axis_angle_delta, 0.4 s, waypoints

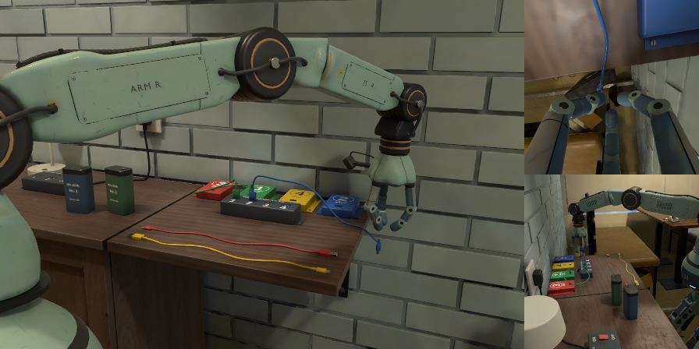R 501 -461 821, 0 3 -100, 69 -73 -2, 19, tips 0 -18 147, 15 9 146, -15 9 147. Base. Camera -418 -411 1159, 94 22 -26, 23 -97 1

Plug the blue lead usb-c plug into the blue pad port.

position: -0.8 0.6 0.1; rotation: -0.02 0.01 -1.00 24.2; gripper: 1.9; index: 0.1 0.0 0.0; middle: -0.1 0.0 0.0
